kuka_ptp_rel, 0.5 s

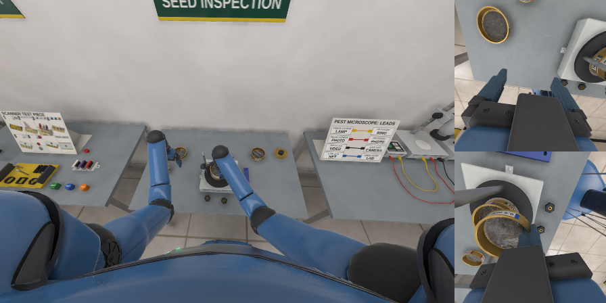R joints -34 22 78 0 -101 102, 486 58 948, -1 0 -100, -93 -37 1, 4. L joints 17 20 89 0 -108 -17, 530 351 981, 0 0 -100, 0 -100 0, 94. Torso joints 806. Base. Camera 103 5 1722, 58 4 -81, 6 -100 0

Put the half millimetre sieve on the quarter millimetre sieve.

R: PTP_REL {A1 1.72, A2 5.75, A3 -9.70, A4 -0.03, A5 3.95, A6 -1.74}
R: GRIP(0.2)
L: PTP_REL {A1 0.05, A2 -0.01, A3 0.00, A4 0.02, A5 0.01, A6 -0.05}
